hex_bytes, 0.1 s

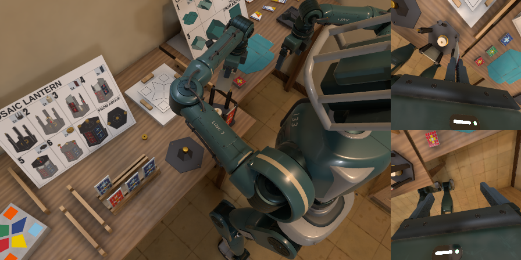R 399 807 804, 0 100 0, 74 0 67, 110. L 165 816 728, -5 100 1, 22 0 98, 5. Base. Camera 1039, 5 86 51, 100 -6 0

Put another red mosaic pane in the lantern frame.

8008008008008008000008117FF8137F97D6804FF4800800800
